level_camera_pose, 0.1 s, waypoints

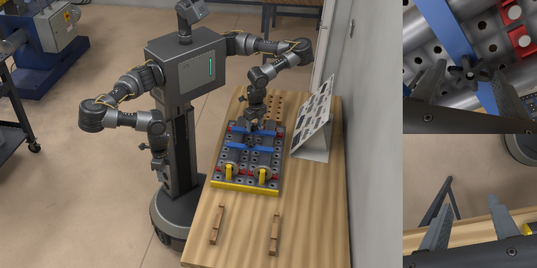R -207 1221 1204, 0 100 0, 23 0 97, 46. L 219 1237 1535, -1 100 0, 82 0 57, 59. Base. Camera 2238, -2 64 77, 100 3 0
R448805551500600500523500597046 L555809634499600500582500557059 B500500500

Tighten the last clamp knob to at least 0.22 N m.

R448805551500600500522500598046 L555809634500600500581500558064
